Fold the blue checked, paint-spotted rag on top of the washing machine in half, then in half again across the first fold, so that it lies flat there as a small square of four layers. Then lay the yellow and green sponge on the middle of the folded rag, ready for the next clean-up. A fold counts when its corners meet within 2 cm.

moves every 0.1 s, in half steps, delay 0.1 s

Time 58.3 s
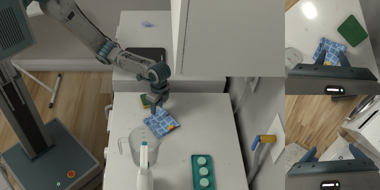C549 R424732312500600500573500568110e366710374 L511760452496600496563505578044e454732517

L505544472497538499500
L502544488
L499542498
L498528501
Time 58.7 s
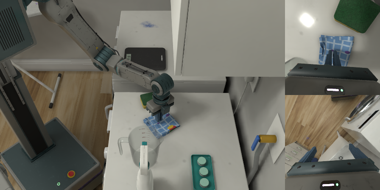C549 R424732312500600500573500568110e366710374 L513768446495600497582506557004e452733510

L496512500500500500515
L491500495
L488498492500500500529
L483496490
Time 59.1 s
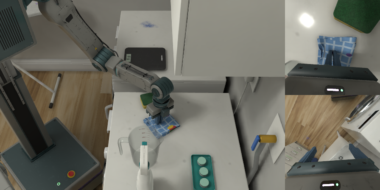C549 R424732312500600500573500568110e366710374 L513772446495600496582506557004e451734509

L483496490500500500540
L480494489
L480496489500500500515
L480496489
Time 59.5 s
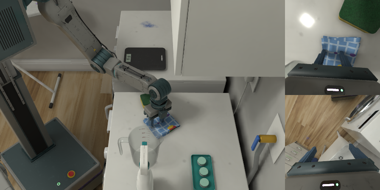C549 R424732312500600500573500568110e366710374 L510772444495600496582506557047e449735508

L483496490
L488496492
L494492496
L496470502
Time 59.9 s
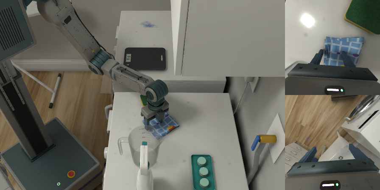C549 R424732312500600500573500568110e366710374 L507772442495600497582506557062e447736507

L498446505499496498500
L496436521495480493500
L498442540490458487500
L495458559486440482500
